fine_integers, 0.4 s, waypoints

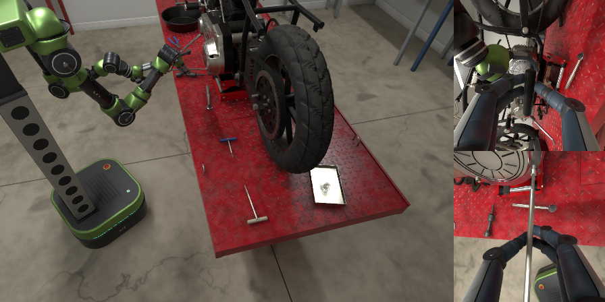R 641 -208 978, 49 1 -87, -38 -89 -23, 0, tips 0 -4 145, 12 8 147, -12 7 146. L 515 -159 1001, 88 -47 -8, -7 6 -100, 11, tips 0 15 144, 12 -13 145, -12 -13 146. Base. Camera -165 -1317 1906, 47 46 -76, 72 -70 2
64101,-20802,97803,-28421,6681,-7455,0,0,-394,14482,1151,789,14688,-1152,707,14625,51501,-15886,100147,-9631,16441,-14937,1070,0,1450,14447,1151,-1342,14545,-1152,-1318,14594,0,0,0

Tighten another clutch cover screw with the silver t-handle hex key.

64069,-20815,97925,-28427,6677,-7485,0,0,-234,14370,1151,461,14532,-1152,671,14589,51641,-15850,99825,-7911,16770,-13751,10,0,-276,13718,1152,347,13755,-1152,196,13981,0,-6,-2
